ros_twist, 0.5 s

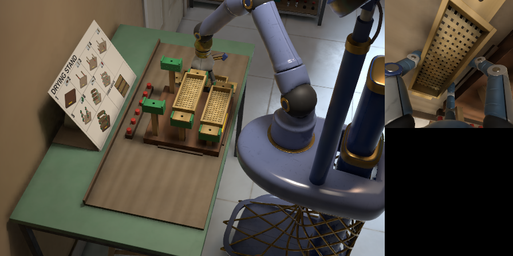R 470 -249 34, 0 1 -100, -12 99 1, 86, tips 0 -64 146, 37 27 146, -35 27 146. Base. Camera -33 1188 1420, 24 -63 -74, -93 -36 0

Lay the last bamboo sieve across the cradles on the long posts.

twist: {linear: {x: 0.000, y: 0.002, z: 0.174}, angular: {x: 0.00, y: 0.01, z: -0.49}}
gripper: {position: 0.071}
thumb: {thumb_x: 0.000, thumb_y: 0.000, thumb_z: 0.000}
index: {index_x: 0.007, index_y: -0.004, index_z: 0.000}
middle: {middle_x: -0.009, middle_y: -0.008, middle_z: 0.001}
cmd_vel: {linear: {x: 0.000, y: 0.000}, angular: {z: 0.000}}
